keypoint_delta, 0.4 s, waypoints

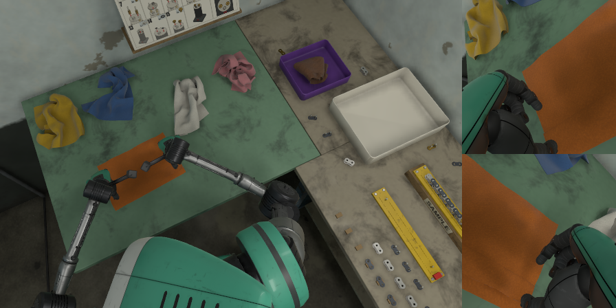R -214 1166 472, 5 99 -13, -50 14 85, 27, tips 15 18 124, 15 76 125, 6 43 74, -10 40 66, -22 39 59. L -401 1164 363, 5 99 -13, 50 -14 -85, 27, tips 15 -18 124, 15 -76 125, 6 -44 74, -10 -40 66, -21 -39 59. Base. Camera 2042, 0 92 39, 100 0 0

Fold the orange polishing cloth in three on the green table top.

R506509461468514562463484569t500499500i500501500m500500500r500500500l500500500 L523508472468513564468486564t500500500i500500500m500500500r500500499l500500500 B500500500
